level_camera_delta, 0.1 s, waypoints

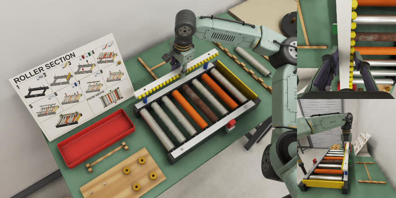R 111 804 658, 0 100 1, 55 0 -83, 34. Base. Camera 1815, -1 84 55, 100 2 0

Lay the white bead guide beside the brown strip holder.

R506501536499500501486 B500501500
